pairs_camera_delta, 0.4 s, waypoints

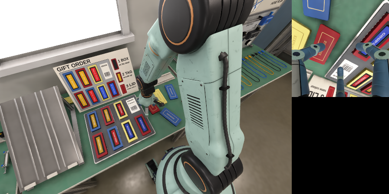R 7 66 724, 2 56 83, -88 41 -26, 80, tips 0 -48 146, 42 24 146, -42 24 146. Base. Head -28 56. Camera 1516, 0 -56 -83

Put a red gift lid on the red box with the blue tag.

position x=+17 y=-36 z=+24 rotation rx=-0.2 ry=-1.4 rz=-0.5 grip=+38 thumb thumb_x=+0 thumb_y=-20 thumb_z=+1 index index_x=+17 index_y=+10 index_z=+1 middle middle_x=-17 middle_y=+10 middle_z=+0
